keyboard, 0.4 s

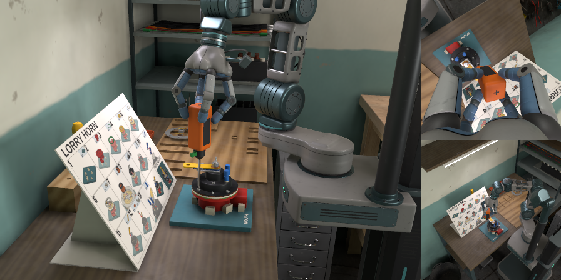R -16 310 966, -16 95 -28, -98 -19 -11, 49, tips 0 -34 156, 35 0 157, 0 34 157, -34 0 157. Base. Camera 582, 1 36 93, 100 -2 0

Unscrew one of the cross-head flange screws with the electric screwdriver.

> x14
